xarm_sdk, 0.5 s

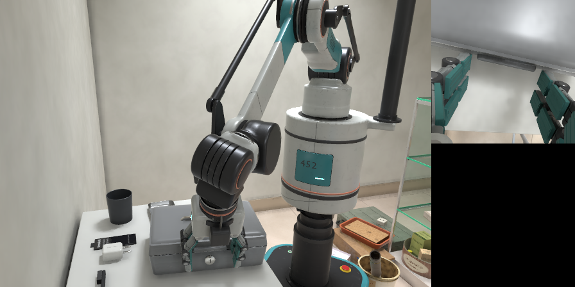R 763 -47 67, -32 -25 -91, -62 79 0, 82. Camera 1244 230 469, -83 -47 -30, -49 87 1
arm.set_servo_cartesian([762.8, -47.2, 66.6, -179.8, -24.0, -142.1])
arm.set_gripper_position(582)

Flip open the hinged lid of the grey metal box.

arm.set_servo_cartesian([762.3, -47.8, 76.4, -180.2, -23.0, -141.9])
arm.set_gripper_position(395)
